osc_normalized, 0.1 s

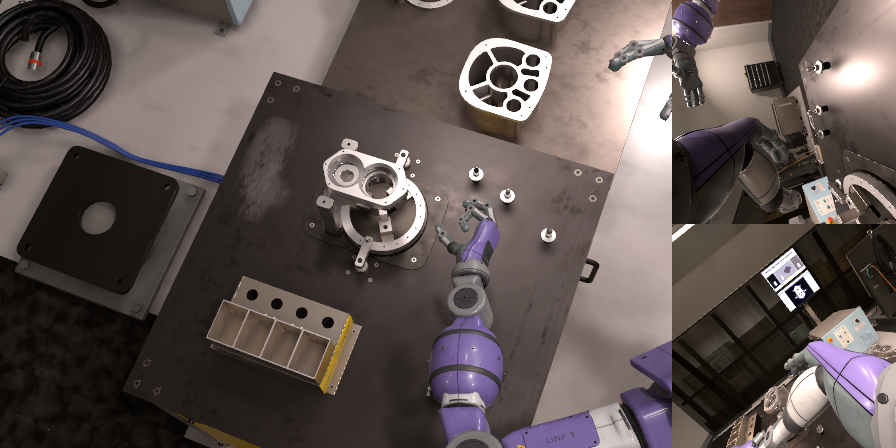R 597 -3 398, -20 94 -27, 97 23 7, 96, tips 15 -12 123, 21 106 124, 4 106 125, -13 107 122. L 601 326 165, 89 20 -42, -22 97 -1, 50, tips 15 -14 124, 24 -79 125, 6 -79 125, -10 -40 66. Camera 27 602 1774, 38 -4 -92, -39 -92 -12

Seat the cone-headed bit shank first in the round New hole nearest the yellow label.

[0.000, 0.000, 0.000, 0.000, 0.000, 0.000, -1.00, 0.000, 0.000, 0.000, 0.000, 0.000, 0.000, 0.000, 0.000, 0.000, 0.000, 0.000, 0.000, 0.054, -0.046, -0.037, -0.047, 0.035, 0.099, -0.04, 0.000, 0.000, 0.000, 0.000, 0.000, 0.000, 0.000, 0.000, 0.000, 0.000, 0.000, 0.000]
